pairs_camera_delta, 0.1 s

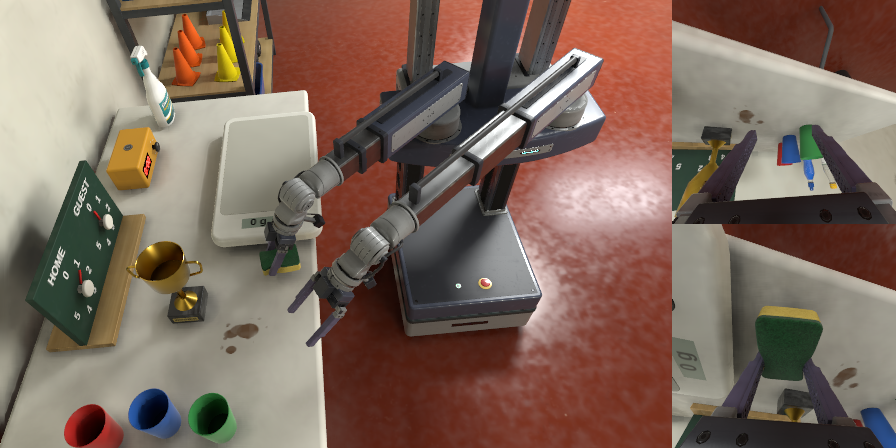R -164 95 1173, -33 66 68, 25 75 -61, 50. L -72 217 1003, -58 73 36, 49 67 -56, 80. Camera 1017, -6 -62 -78

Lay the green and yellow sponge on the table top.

R: position x=+2 y=+18 z=+23 rotation rx=+0.0 ry=+0.2 rz=-0.1 grip=-1 | L: position x=+2 y=+18 z=+23 rotation rx=+0.0 ry=+0.1 rz=-0.1
